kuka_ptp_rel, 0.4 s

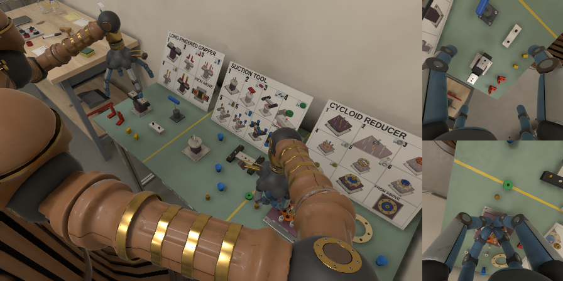R joints 64 96 -114 116 85 -65 64, 580 -351 114, 0 1 -100, 98 -20 -1, 11, tips 0 -18 177, 15 0 176, 0 13 176, -15 -1 176. L joints -89 -61 99 133 73 -115 126, 449 446 214, 0 0 -100, 0 -100 0, 195, tips 0 110 179, 110 0 179, 0 -110 179, -110 0 179. Torso joints 424. Base. Camera 184 -621 900, 37 57 -73, 81 -59 -6

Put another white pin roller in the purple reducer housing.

R: PTP_REL {A1 -0.06, A2 -0.79, A3 -0.19, A4 -3.58, A5 0.47, A6 0.03, A7 -5.79}
R: GRIP(0.0)
